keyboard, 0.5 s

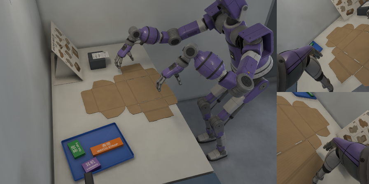R -90 998 1509, 7 99 15, -81 14 -57, 96, tips 15 -12 123, 21 106 124, 4 106 125, -12 107 122. L 160 848 1072, 7 100 -3, 98 -7 18, 96, tips 15 12 123, 21 -106 124, 4 -106 125, -13 -107 122. Base. Camera 1063, 0 64 77, 100 0 0

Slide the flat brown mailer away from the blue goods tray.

L> a65 f83 s6 k1 e3 l3
